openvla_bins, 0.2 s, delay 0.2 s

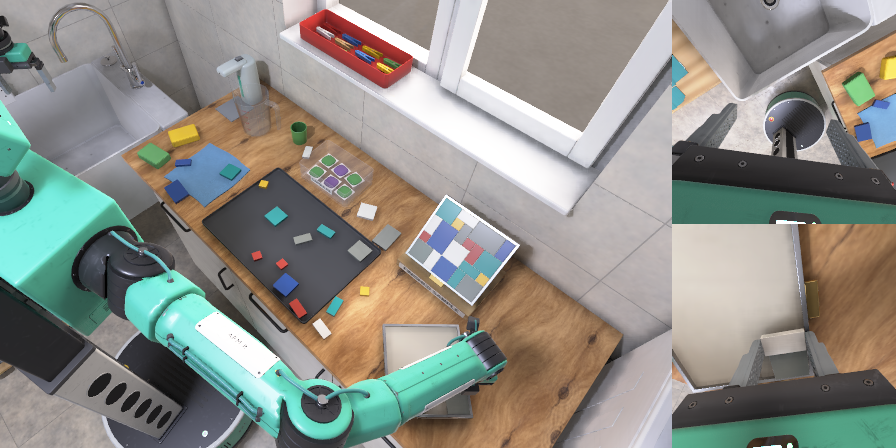R 280 368 983, 1 56 83, 100 1 -1, 51. L -852 -379 1178, 0 56 83, 100 -7 5, 110. Base. Camera 1065, 0 -56 -83

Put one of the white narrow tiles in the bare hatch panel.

129 129 129 128 128 128 106 128 128 128 128 128 128 255 128 128 128
